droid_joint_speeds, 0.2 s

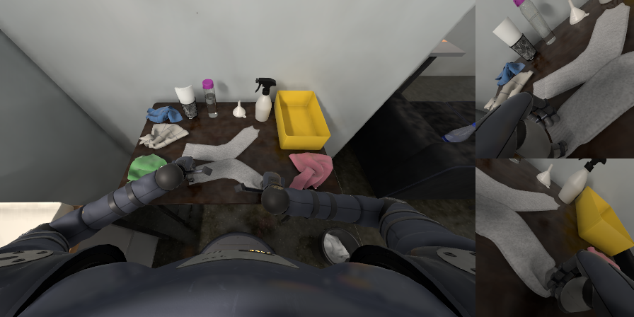R joints 31 36 -80 130 -1 -102 93, 359 -109 699, 1 0 -100, 97 -25 1, 0, tips 13 50 120, 20 54 125, 3 57 125, -12 51 122, -28 53 110. L joints 17 46 -51 127 7 -83 68, 421 190 705, 0 0 -100, -99 -14 0, 31, tips 15 -24 124, 21 -70 125, 4 -70 125, -12 -70 122, -28 -72 109. Torso joints 603. Base. Head 0 57. Camera 119 0 1301, 54 0 -84, 0 -100 0

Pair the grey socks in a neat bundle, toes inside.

[0.00, 0.00, 0.00, 0.00, 0.00, 0.00, 0.00, 1.00, 0.000, 0.000, 0.000, 0.000, 0.000, 0.000, 0.000, 0.000, 0.000, 0.000, 0.000, 0.000, 0.000, 0.000, 0.000, 0.00, 0.00, 0.00, 0.00, 0.00, 0.00, 0.00, 0.61, -0.001, 0.013, 0.002, -0.003, -0.014, 0.000, 0.003, -0.021, 0.001, 0.000, -0.015, 0.000, 0.000, -0.021, 0.000, 0.000, 0.000, 0.000, 0.00, 0.00, 0.00]
